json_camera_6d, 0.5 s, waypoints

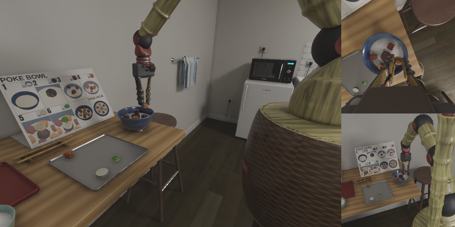R -127 -59 846, -3 94 35, 80 -19 57, 21. Base. Camera 1242, 2 -94 -35
{"arm": {"position": [-0.127, -0.059, 0.846], "rotation": [-0.599, -0.292, 0.746, 0.801, -0.189, 0.569], "gripper": 0.021}, "base": [0.000, 0.000, 0.000]}

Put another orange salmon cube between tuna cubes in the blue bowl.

{"arm": {"position": [-0.129, -0.030, 0.856], "rotation": [-0.598, -0.292, 0.746, 0.801, -0.189, 0.568], "gripper": 0.018}, "base": [0.000, 0.000, 0.000]}
